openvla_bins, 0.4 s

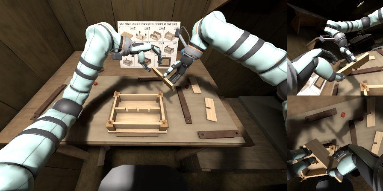R 94 -67 406, -79 61 5, 37 41 83, 38, tips 13 14 104, 20 65 105, 5 65 105. L 42 -123 402, 51 62 59, -79 61 4, 40, tips 13 -13 105, 20 -66 105, 5 -65 105. Base. Head 1 42. Camera 462, 0 -63 -77

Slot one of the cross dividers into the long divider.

128 128 128 128 128 128 75 128 128 128 129 128 128 128 128 128 144 149 149 125 130 129 82 128 123 128 128 133 128 128 133 128 128 128 128 128 128
